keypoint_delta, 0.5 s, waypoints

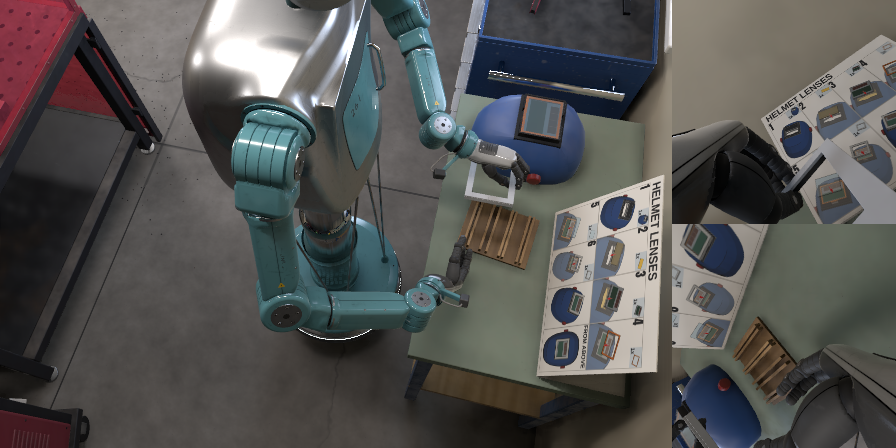R 219 1246 487, 42 -7 91, 27 96 -5, 50, tips 15 14 125, 21 80 125, 4 79 125. L 342 1227 634, 51 81 -29, -81 56 16, 1, tips 15 -38 123, 21 -55 124, 4 -54 124. Base. Camera 2244, -5 91 40, 100 6 0

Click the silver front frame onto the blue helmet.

R500500500499496501502504500t500500500i500500500m500500500 L540484547524491521515494520t499490496i499507497m501506497
